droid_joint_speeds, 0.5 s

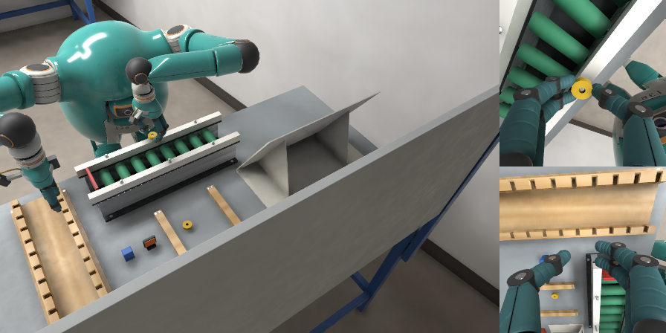R joints 127 89 -79 101 -69 101 41, 481 -320 184, 1 0 -100, -100 -2 -1, 31, tips 0 -25 145, 12 24 146, -12 24 146. L joints 129 44 -70 121 -68 91 -40, 328 0 127, -1 1 -100, -83 -56 0, 17, tips 0 18 145, 12 -17 146, -12 -15 146. Torso joints 387. Base. Camera 1206 -264 984, -53 39 -75, 55 84 5

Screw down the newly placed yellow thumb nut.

[0.00, 0.00, 0.00, 0.00, 0.00, 0.00, 0.00, 0.75, 0.000, 0.000, 0.000, 0.000, 0.000, 0.000, 0.000, 0.000, 0.000, -0.21, -0.10, 0.25, 0.00, -0.11, 0.23, -2.16, 0.98, 0.000, 0.004, 0.002, 0.000, 0.000, 0.000, 0.000, -0.003, 0.001, -0.001, 0.000, 0.000, 0.000]
